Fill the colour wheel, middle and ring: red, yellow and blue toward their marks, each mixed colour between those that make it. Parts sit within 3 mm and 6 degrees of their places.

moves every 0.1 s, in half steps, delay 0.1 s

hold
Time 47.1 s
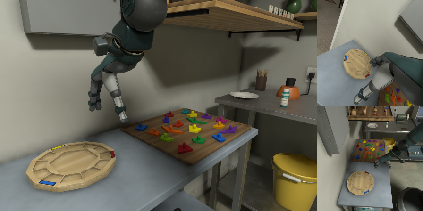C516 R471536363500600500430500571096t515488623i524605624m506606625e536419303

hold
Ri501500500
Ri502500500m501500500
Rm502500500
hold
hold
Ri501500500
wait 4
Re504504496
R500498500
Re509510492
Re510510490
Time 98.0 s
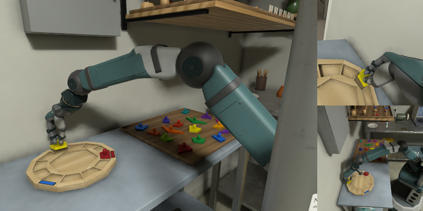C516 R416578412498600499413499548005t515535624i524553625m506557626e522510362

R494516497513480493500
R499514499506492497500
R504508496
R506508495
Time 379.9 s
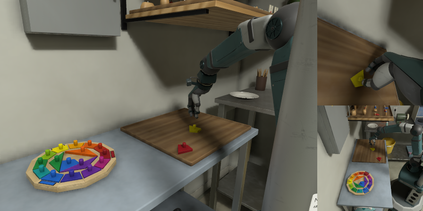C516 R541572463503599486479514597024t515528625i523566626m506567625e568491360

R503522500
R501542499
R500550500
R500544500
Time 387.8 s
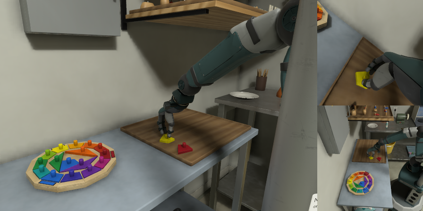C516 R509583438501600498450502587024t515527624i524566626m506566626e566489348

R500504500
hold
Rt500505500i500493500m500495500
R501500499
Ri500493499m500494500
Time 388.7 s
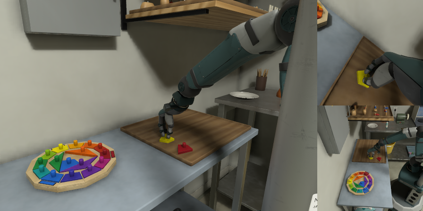C516 R509584438501600498450502587008t515534625i524556626m506557626e566489348

Rt500503499i499498499m500499499
Rt500505498i499497499m500499498
Rt500507498
Rt500506499m500498499
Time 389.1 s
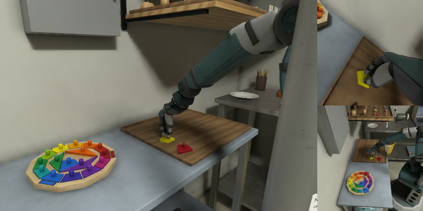C516 R509584438501600498450502587007t515534624i524554626m506555626e566489348

Rt500505499
hold
hold
R500496500
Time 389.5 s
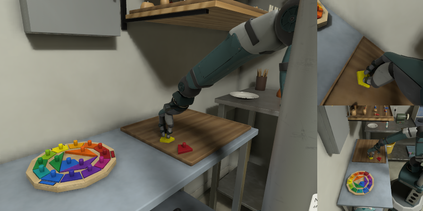C516 R509584438501600498450502587006t515534624i524554626m506556626e566489348

R500488500
R501476499
R503464500
R503458503
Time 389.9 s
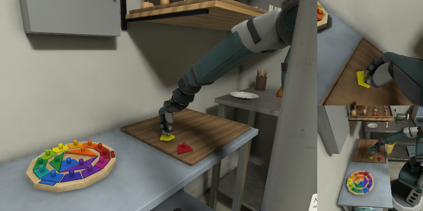C516 R510579437501600499450502587006t515534624i524554626m506556626e567488346

R501460504
R500470503
hold
hold
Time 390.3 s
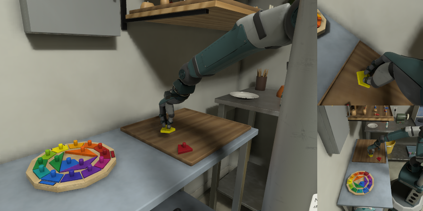C516 R510573438501600499450502587006t515534624i524554626m506556626e568488344

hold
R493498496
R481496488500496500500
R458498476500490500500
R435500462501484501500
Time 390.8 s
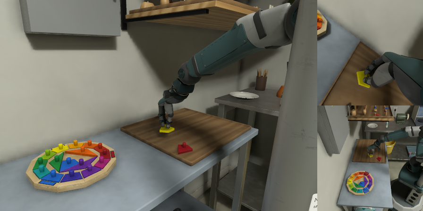C516 R507573437501600498448502586006t515535624i524554626m506556626e567488344

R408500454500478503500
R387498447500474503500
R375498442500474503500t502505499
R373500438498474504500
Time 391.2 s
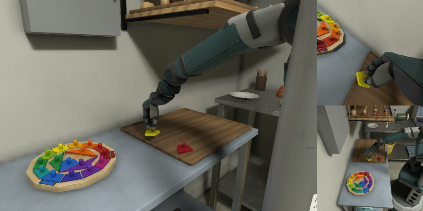C516 R488573428500600499435501576006t515535624i524554626m506556626e563489346

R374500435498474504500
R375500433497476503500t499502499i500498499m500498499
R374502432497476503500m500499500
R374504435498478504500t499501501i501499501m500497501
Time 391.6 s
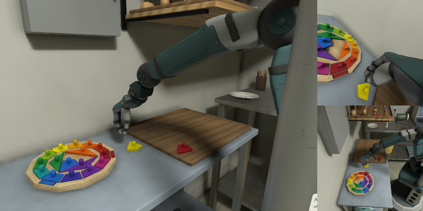C516 R467573417499600498424501566000t517539623i523552625m506553625e556490349

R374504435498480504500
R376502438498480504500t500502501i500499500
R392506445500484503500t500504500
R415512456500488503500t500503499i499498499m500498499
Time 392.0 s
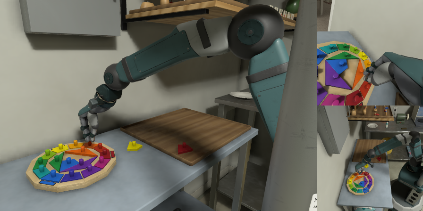C516 R439573404499600497415500552000t515540624i524551626m506551626e539496353

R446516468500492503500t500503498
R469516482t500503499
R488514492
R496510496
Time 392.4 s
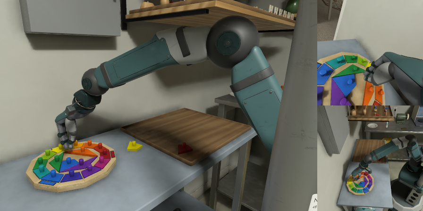C516 R429577399498600496412500548000t515541624i524550625m507550625e534499354

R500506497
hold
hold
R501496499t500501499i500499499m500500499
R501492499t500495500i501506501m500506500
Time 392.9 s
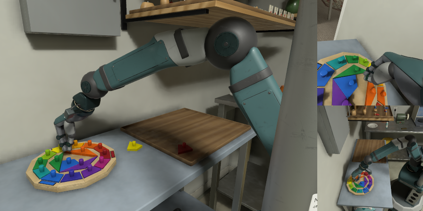C516 R429578399497600496412499548000t515541624i524551625m507550625e534499354

R501486499t500489500i501512501m500513500
R500482500500500500500t500487500i500514500m500515500
R500482500i499511499m500510500
R501486501t500495500
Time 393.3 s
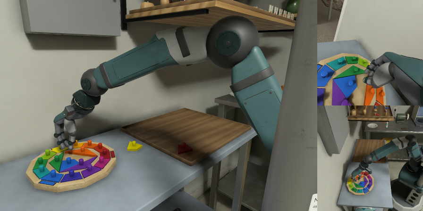C516 R429575398497600496412499548014t515532624i524561626m507562625e535499353

Ri500502500
hold
R500500500
hold
R503498500
R514494506500502500500
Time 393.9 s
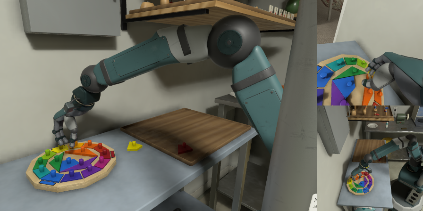C516 R429574398497600496412499548024t515527624i524566625m507566625e535498353

R531488515501504499500
R556492530500508497500
R578498542500510497500
R599500553502514496500
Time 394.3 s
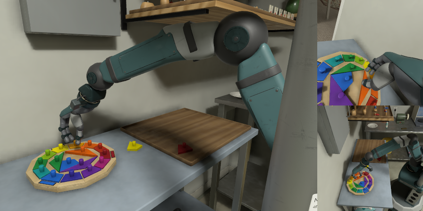C516 R437572403498600497414500551024t515527624i524566625m507566625e542495353

R611498558500516494500
R619496564499520493500
R619498564499520493500
R613498559500520494500
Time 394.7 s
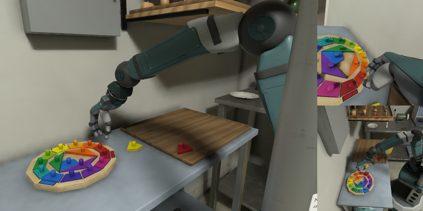C516 R457572412500600497420502560024t515527624i524566625m507566625e551492351

R599500553500518494500
R574500541499512496500
R547504527499508496500
R525502515
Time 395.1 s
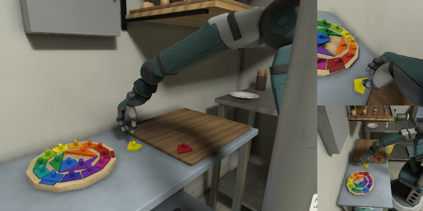C516 R477572422503600496428505570024t515527624i524566625m507566625e559490349

hold
hold
hold
hold
hold
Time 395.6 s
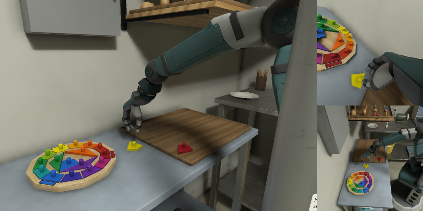C516 R479572424504600496429506570024t515527624i524566625m507566625e559490349

R499522501
R499546501
R499556501
R499548501
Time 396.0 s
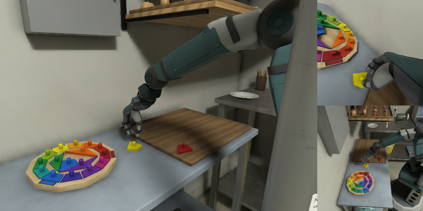C516 R479579424504600496429506570024t515527624i524566625m507566625e557490351

R501538501
R503530500
R503516500
hold
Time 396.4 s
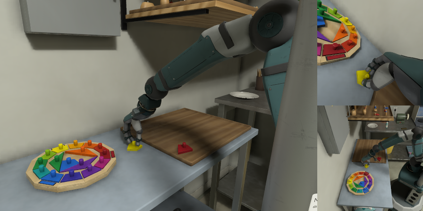C516 R479586424504600496429506570024t515527624i524566625m507566625e555491353

hold
Rt500505500i500495500m500495500
hold
R500500500t500505500i500495500m500495500
Rt500504500i500495500m500495500
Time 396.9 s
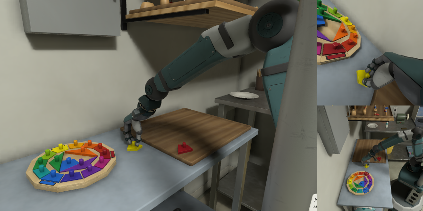C516 R479585424504600496429506570015t515532624i524561625m507561625e555491353

Rt500504500i500495500m500495500
Rt500504500i500495500m500495500
Rt500502500i500495500m500495500
Rt500499500i499500500m500495500
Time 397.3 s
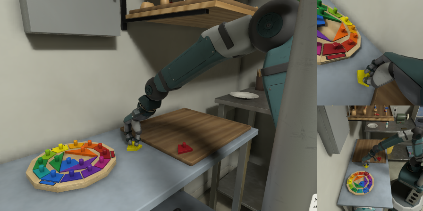C516 R479586424504600496429506570008t515534625i524557626m507556625e555491353

Rm500495500
R501500499t500506499i499496499m500500499
Rt500507498
Rt500506499m500500499
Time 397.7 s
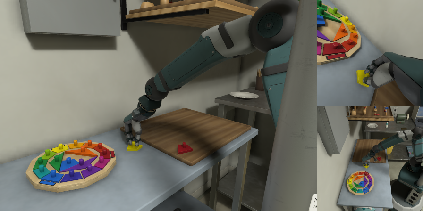C516 R479585424504600496429506570006t515534625i524557626m507554625e555491353

R499496499
R499490499i499495498
R499478499
R500464503
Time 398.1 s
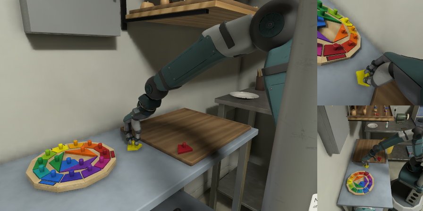C516 R479584424504600496429505570006t515535625i524556626m507554625e556491352

R500456503
R500458500
R500468500
R500484500
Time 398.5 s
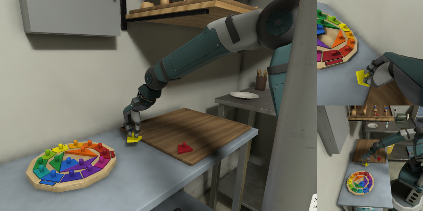C516 R479575424504600496429505570005t514534625i524556626m507554625e558490350

Rt502505499
hold
hold
R499494499
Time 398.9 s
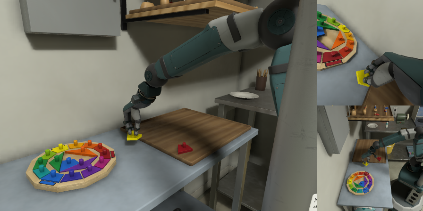C516 R479575424504600496429506570005t515534625i524556626m507554625e558490350

R496488496
R481488488500498503500
R458490479500494503500
R428494466500488503500
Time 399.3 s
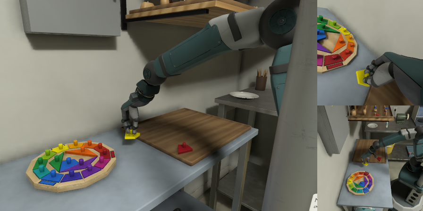C516 R476573422503600496428505570005t515535625i524556626m507554625e558490349

R403498454498484504500
R389500445497484506500
R385498441496484504500
R385500438497484506500
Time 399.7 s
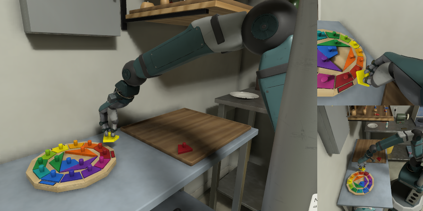C516 R454572412501600495421504561005t515535625i524556626m507553625e548493352

R389504440497486506500
R404508447497488506500
R422510460498492504500
R449516471
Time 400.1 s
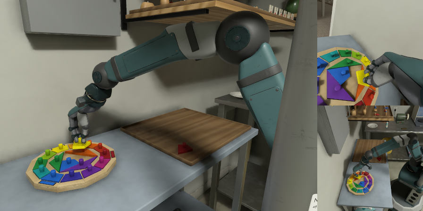C516 R434574402499600493416503554005t515535625i524556626m507553625e537498354

R472518482499498501500
R489516491
R496510496500500503500
R499506499
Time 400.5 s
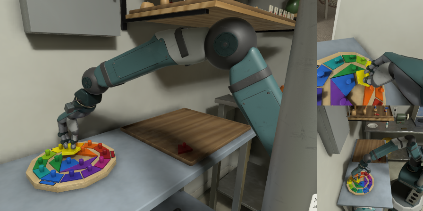C516 R431576400499600492415503553005t515535625i524556626m507553625e534499354

R501502499
hold
hold
R496506501493498484500
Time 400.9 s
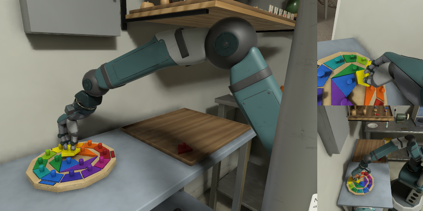C516 R431577400498600493415502553005t515535625i524556626m507553625e534499354

R492514500488496473500
R490518501489496477500
R496512498496498490500
R499504501
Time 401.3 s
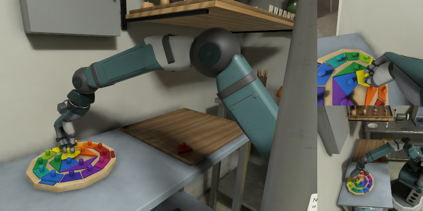C516 R430580400512598487415517551005t515535625i524556626m507553625e528504357

R497502503
R496500504
R497500503
R499504501503500506500
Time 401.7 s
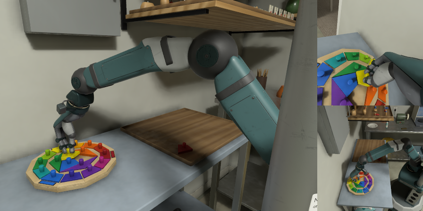C516 R429580400512598487415517550005t515534625i524556626m507553625e527504358

R501506499505500512500
R506508497508500517500
R506510497508500517500
R507510499507500513500
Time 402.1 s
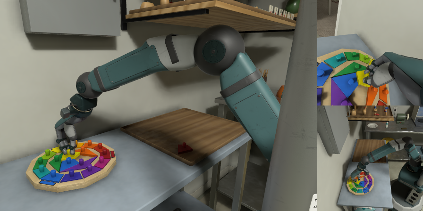C516 R430582400504600491414508551006t515534625i524555626m507553625e530502356

R506508497
hold
R501504499500500500500
hold
hold
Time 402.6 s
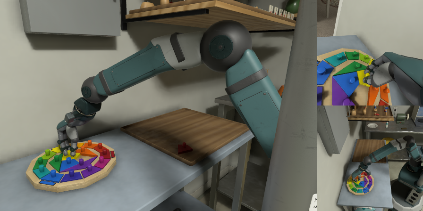C516 R430582400499600493414503551005t515534625i524556626m507553625e532500355

Rt501504499i499497499
R501504499t500501500i500499500
R503502497t500499500i500501500m500501500
R501496499t500497500i500503500m500504500
R501478499t500495500i500505500m500506500
R499456501t500499500i500502500m500504501
R500442503t500494500i500508500m500509501
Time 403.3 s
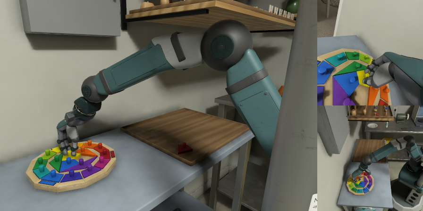C516 R430580399500600493414503551013t515531625i525560626m507558625e533500354

R503444506500502500500t500496499m500508500
R503464503i499505500
R501486501t500499500
hold
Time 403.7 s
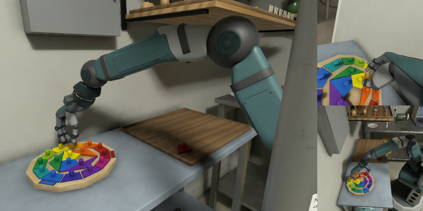C516 R431570400499600493414503552024t515527624i524566626m507566625e535498354

hold
R515500502
R535500505501502499500
R570500514500506497500
